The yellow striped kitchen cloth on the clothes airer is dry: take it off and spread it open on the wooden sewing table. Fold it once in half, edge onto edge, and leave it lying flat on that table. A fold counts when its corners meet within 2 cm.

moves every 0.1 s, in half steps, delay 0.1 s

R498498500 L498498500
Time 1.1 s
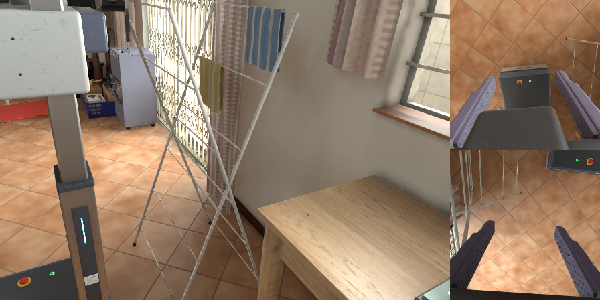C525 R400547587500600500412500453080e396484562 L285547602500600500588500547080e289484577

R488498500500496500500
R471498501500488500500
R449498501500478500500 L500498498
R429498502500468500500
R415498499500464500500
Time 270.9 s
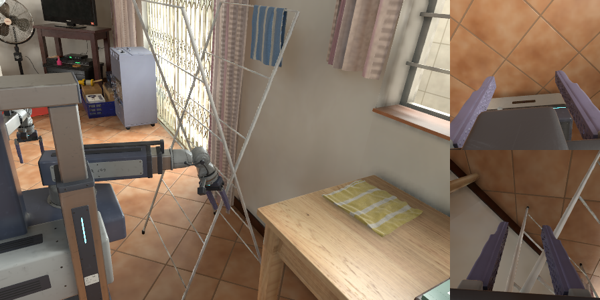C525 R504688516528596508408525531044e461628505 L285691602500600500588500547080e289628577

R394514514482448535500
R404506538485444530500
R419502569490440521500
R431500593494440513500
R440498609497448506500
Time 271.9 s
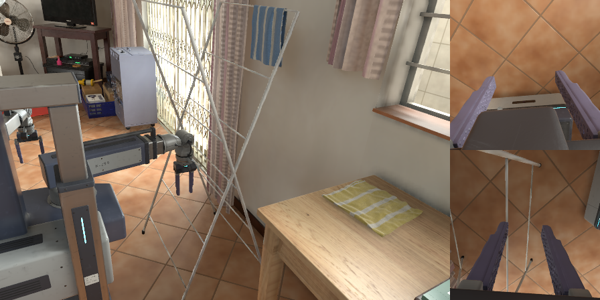C525 R469691554501600499411500455044e450628541 L285691602500600500588500547080e289628577

R518498609
R519498578
R513498541
hold
hold
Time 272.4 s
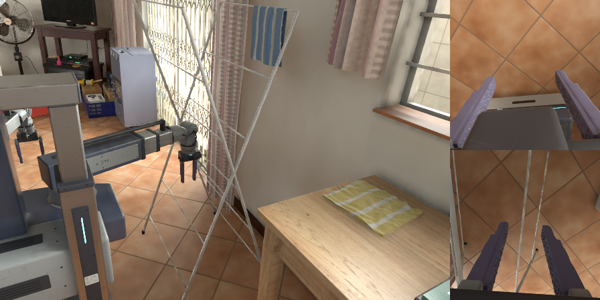C525 R472691574500600499412500453044e454628556 L285691602500600500588500547080e289628577

R498498500
hold
R498500500 L500502500
R500508500e500512498 L500510500e500512500
R500522500e500524498 L500522500e500524500
R500536500e500538500 L500536500e500538500
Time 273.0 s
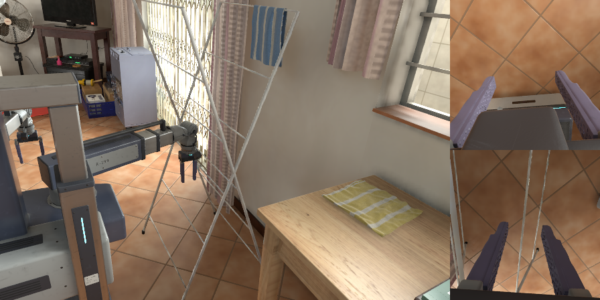C525 R472692574500600500412500453044e454630556 L285692602500600500588500547080e289630577

R498548500e500546498 L500548500e500546500
R498558500e500550498 L498558498e500550500
R498560500e500550498 L498560498e500550498
R500560500e500550500 L498562500e500550500
R500558500e500548500 L500560500e500548500
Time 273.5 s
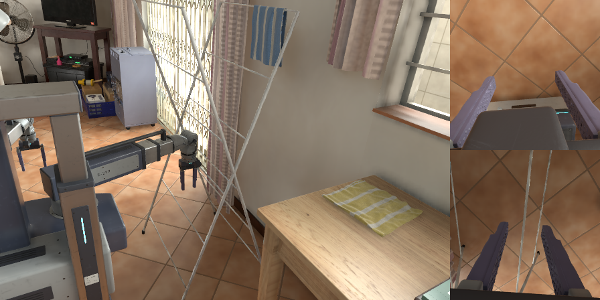C525 R472704574500600500412500453044e454642556 L285704602500600500588500547080e289642577

R500560500e500548498 L500562500e500548500
R498558498e500548498 L500560500e500548500
R498560498e500548498 L498562500e500548500
R500558500e500548500 L498560500e500548500
R500558500e502548500 L498560500e500548500
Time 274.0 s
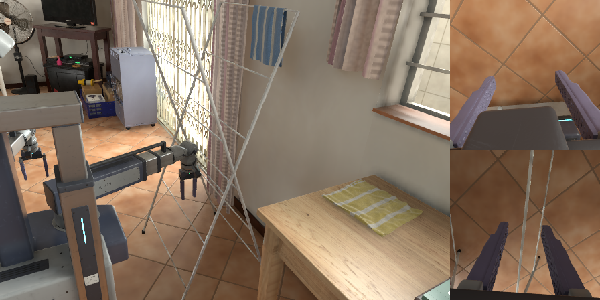C525 R472716574500600500412500453044e454655556 L285716602500600500588500547080e289655577

R500560500e500548500 L500560500e500548500
R498558500e500548500 L500560500e500548500
R498558500e500548500 L500560500e500548500
R498554500e500550500 L500556500e500550500
R500544500e500546500 L500546500e500546500
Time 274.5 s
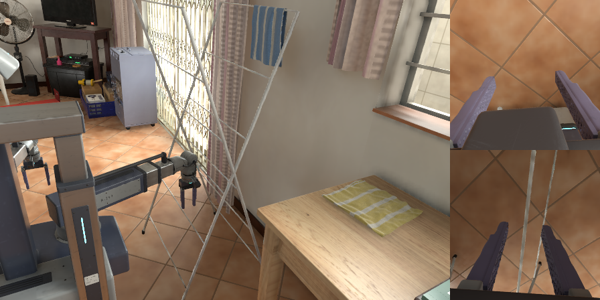C525 R472729574500600500412500453044e454667556 L285729602500600500588500547080e289667577

R500530500e500532500 L500530500e500532500
hold
hold
hold
L498498498
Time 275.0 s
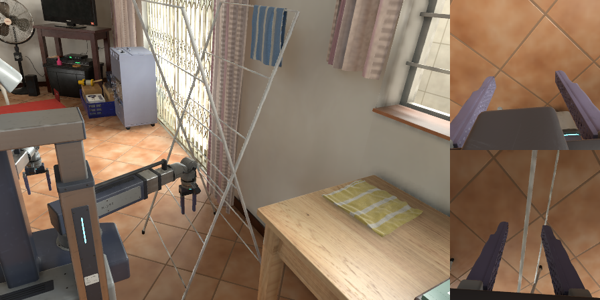C525 R472734574500600500412500453044e454671556 L285734602500600500588500547080e289671577

hold
hold
R500504500 L500504500
R500516500e500520500 L500518500e500520500
R500536500e500536500 L500536500e500536500
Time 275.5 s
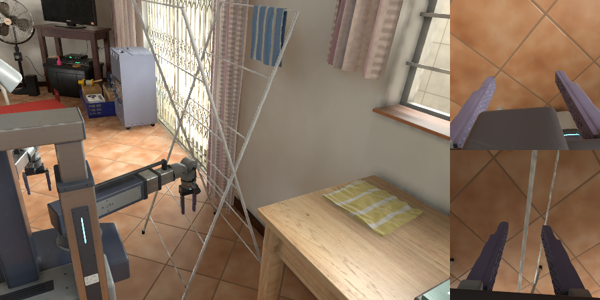C525 R472735574500600500412500453044e454673556 L285735602500600500588500547080e289673577

R498550500e500546498 L500550500e500546500
R498558500e500550498 L500558500e500550500
R498558500e500550498 L500558500e500550500
R500552500e500548500 L498554500e500548500
R500540500e500542500 L498540500e500542500
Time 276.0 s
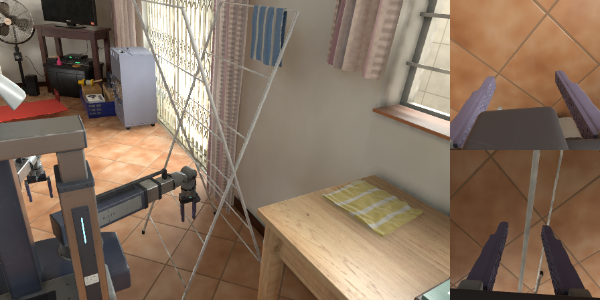C525 R472748574500600500412500453044e454685556 L285747602500600500588500547080e289685577

hold
hold
L500496500
hold
hold
R500498500500500500460
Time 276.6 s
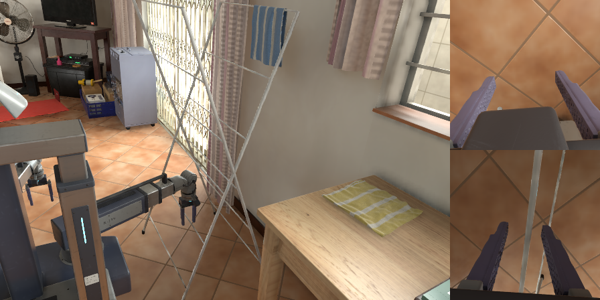C525 R472750574500600500412500453044e454687556 L285750602500600500588500547080e289687577

R500498500500500500460
R500498500500500500460
hold
hold
R498498500500500500463
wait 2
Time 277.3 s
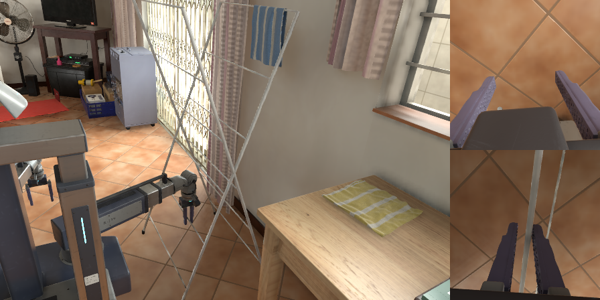C525 R472750574500600499412500453011e454688556 L285750602500600500588500547080e289688577

hold
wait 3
R501498494
R500498486
R497498471
R493498458
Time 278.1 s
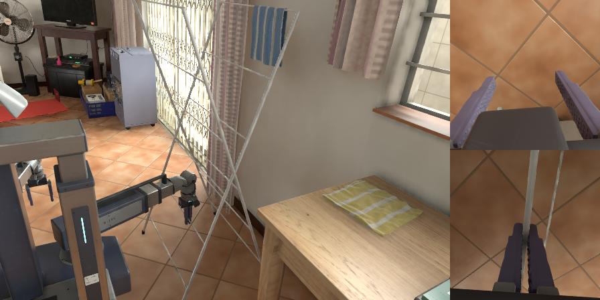C525 R471750572500600500412500453006e454687554 L285750602500600500588500547080e289687577

R492498454
R490498454
R490498454
R490498454
R490498454
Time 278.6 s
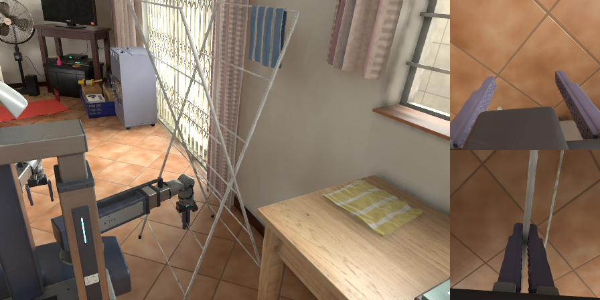C525 R470750563500600500412500452006e451688546 L285750602500600500588500547080e289688577

R490498452
R490498452
R490498454
R490498454
R490498456
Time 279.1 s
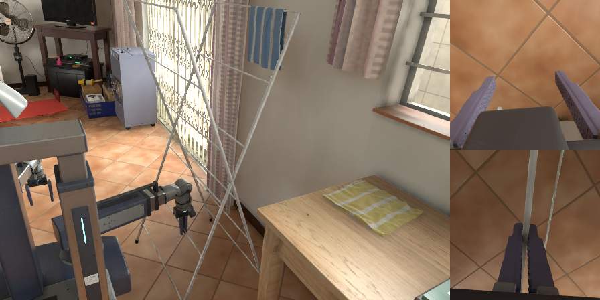C525 R468750553500600500412500452006e448688537 L285750602500600500588500547080e289688577

R491498460
R493498470
R495498481
hold
R497498491
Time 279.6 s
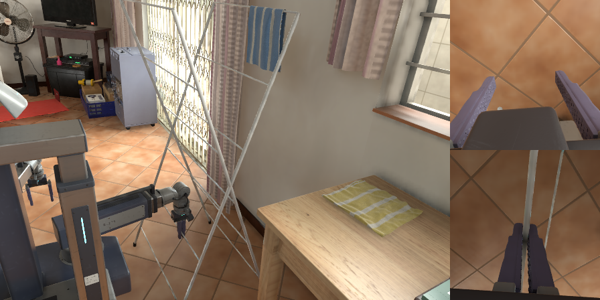C525 R467750548500600500412500452006e447688532 L285750602500600500588500547080e289688577

hold
hold
R497498491500502500538
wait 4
R500498500
hold
